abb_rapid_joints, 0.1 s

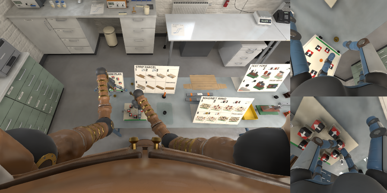R joints -67 11 41 74 -9 -79 118, 524 52 47, 5 0 -100, 0 -100 0, 24, tips 0 -21 176, 115 0 177, 0 22 178, -115 0 177. L joints -9 16 22 79 -6 -93 -13, 646 324 134, 0 0 -100, -100 0 0, 45, tips 0 32 178, 146 0 158, 0 -32 179, -146 0 157. Torso joints 741. Base. Head 0 63. Camera 100 2 1105, 45 0 -89, 0 -100 0
T_ROB_R: MoveAbsJ [-67.2,11.3,41.0,73.7,-8.9,-79.5,118.2], vmax, fine, tool0;
T_ROB_R: g_MoveTo 24.1;
T_ROB_R: Set_thumb [0.0,-21.3,176.4];
T_ROB_R: Set_index [115.2,-0.1,177.2];
T_ROB_R: Set_middle [0.2,22.4,177.8];
T_ROB_R: Set_ring [-115.2,-0.1,177.2];
T_ROB_L: MoveAbsJ [-8.8,15.6,22.3,78.5,-5.9,-92.9,-13.0], vmax, fine, tool0;
T_ROB_L: g_MoveTo 44.6;
T_ROB_L: Set_thumb [0.0,32.1,178.4];
T_ROB_L: Set_index [145.9,0.1,157.7];
T_ROB_L: Set_middle [0.0,-32.1,178.8];
T_ROB_L: Set_ring [-145.7,0.0,157.5];
Set_torso [741.3];
Set_base [0.0,0.0,0.0];
Set_head [-0.1,63.0];

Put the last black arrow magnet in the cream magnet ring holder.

T_ROB_R: MoveAbsJ [-67.5,10.8,40.7,76.0,-8.6,-81.4,118.4], vmax, fine, tool0;
T_ROB_R: g_MoveTo 27.8;
T_ROB_R: Set_thumb [0.0,-23.3,177.4];
T_ROB_R: Set_index [116.0,-0.1,177.3];
T_ROB_R: Set_middle [0.2,24.4,177.8];
T_ROB_R: Set_ring [-116.0,-0.1,177.3];
T_ROB_L: g_MoveTo 44.8;
T_ROB_L: Set_thumb [0.0,32.2,178.4];
T_ROB_L: Set_index [145.2,0.1,157.8];
T_ROB_L: Set_middle [0.0,-32.4,178.7];
T_ROB_L: Set_ring [-145.9,0.0,158.2];
Set_base [0.0,-0.1,0.0];
